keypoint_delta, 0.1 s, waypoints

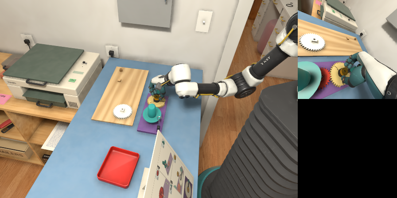R 53 717 734, -3 100 1, -65 -3 76, 32, tips 15 23 124, 24 70 125, 7 70 125, -10 40 66, -21 40 59. Base. Camera 783, 1 71 70, 100 -2 0

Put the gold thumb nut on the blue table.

R498509497493499502514499506t500500500i500500500m500500500r500500500l500499501 B500500500
